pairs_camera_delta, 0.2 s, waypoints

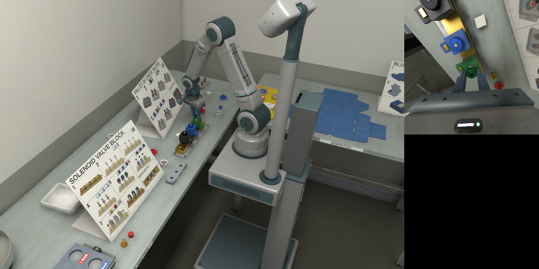R -30 -101 1860, 11 72 69, -73 -42 55, 25. Base. Camera 1148, 1 -80 -60

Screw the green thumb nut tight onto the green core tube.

position x=-1 y=+4 z=+3 grip=-12 | base forward=+0 left=+0 turn_left=+0.0
